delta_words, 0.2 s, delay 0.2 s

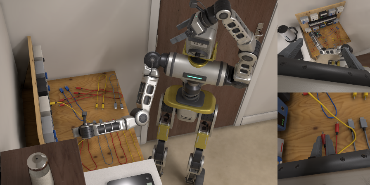R -241 1602 1280, -26 71 65, 93 1 37, 11. L 196 911 1232, -73 67 14, 29 12 95, 110. Base. Camera 1646, 3 71 70, 100 -5 0

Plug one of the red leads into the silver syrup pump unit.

R left 3 up 18 near 8 tipaway 1 ccw 29 close 11 L right 0 B500500500
